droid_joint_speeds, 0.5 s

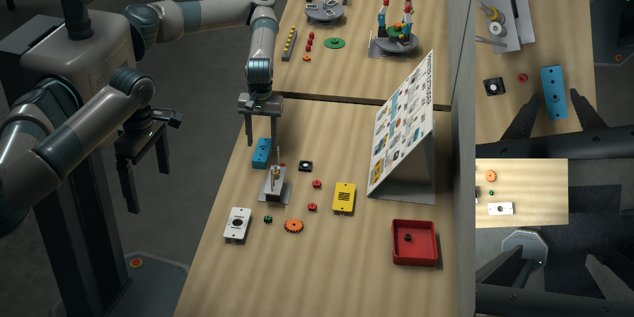R joints 114 63 -83 130 -62 104 -108, 396 -300 363, 0 0 -100, 0 -100 0, 128. L joints 70 61 -86 134 73 -87 -7, 416 297 59, 0 0 -100, -98 -19 0, 62. Torso joints 759. Base. Camera 1057 -1228 1333, -34 70 -63, 92 40 -5

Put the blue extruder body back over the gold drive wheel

[0.00, 0.00, 0.00, 0.00, 0.00, 0.00, 0.00, 0.00, -0.09, -0.01, -0.04, -0.05, -0.11, 0.06, -0.02, 0.51, 0.000, 0.000, 0.000, 0.000]
